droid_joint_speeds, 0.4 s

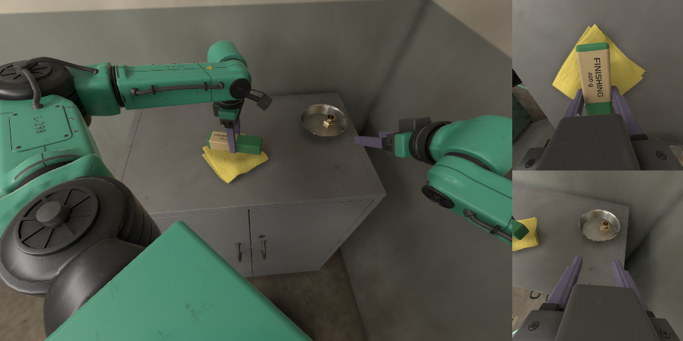R joints 93 31 -104 105 62 -35 38, 559 85 167, 45 59 -67, 80 -60 0, 50. L joints 89 84 -98 114 86 -81 150, 415 378 71, 0 0 -100, 87 50 0, 42. Torso joints 828. Camera 111 49 551, 45 38 -81, 64 -77 0

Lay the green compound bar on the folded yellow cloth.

[0.00, -0.01, 0.00, -0.01, 0.01, 0.00, -0.01, 0.37, -0.11, -0.04, -0.05, -0.06, -0.07, 0.14, 0.00, 0.58, 0.000]
